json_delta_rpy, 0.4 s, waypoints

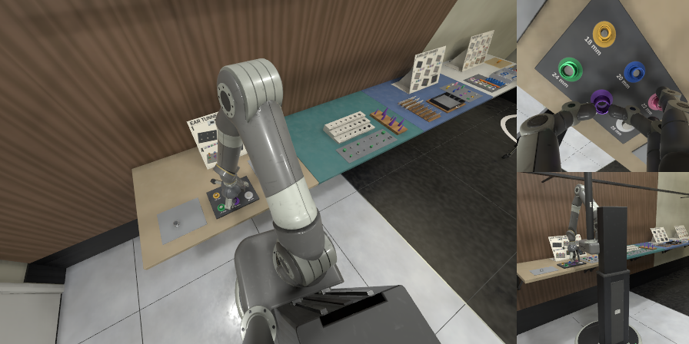R 435 142 45, 1 -1 -100, 82 -57 1, 18, tips 0 -23 158, 30 98 175, 0 19 161, -30 96 176. Base. Camera 9 137 871, 55 -16 -82, -28 -96 0

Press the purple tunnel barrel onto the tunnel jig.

{"arm": {"position": {"x": -1.1, "y": -0.8, "z": -3.1}, "grip": 0.02, "thumb": {"thumb_x": 0.0, "thumb_y": 7.0, "thumb_z": -3.0}, "index": {"index_x": 0.0, "index_y": -0.4, "index_z": 0.2}, "middle": {"middle_x": 0.0, "middle_y": -12.0, "middle_z": -6.0}, "ring": {"ring_x": 0.0, "ring_y": -0.4, "ring_z": 0.2}}}
